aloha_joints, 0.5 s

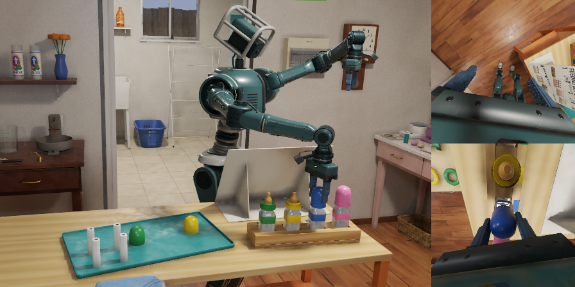R joints 84 52 -90 60 -91 84 133, 553 -437 153, 0 0 -100, -83 56 0, 51. L joints 115 30 -83 74 -73 114 -131, 494 176 457, 0 0 -100, 0 -100 0, 110. Torso joints 491. Base. Camera 915 -1865 689, -46 86 -25, 88 48 3
[2.011, 0.525, -1.449, 1.287, -1.277, 1.995, -2.290, 1.00, 1.459, 0.906, -1.563, 1.051, -1.592, 1.470, 2.316, 0.46, 0.491, 0.000, 0.000, 0.000]

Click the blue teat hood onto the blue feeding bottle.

[2.011, 0.525, -1.449, 1.287, -1.276, 1.996, -2.290, 1.00, 1.475, 0.912, -1.558, 1.060, -1.591, 1.487, 2.319, 0.36, 0.491, 0.000, 0.000, 0.000]
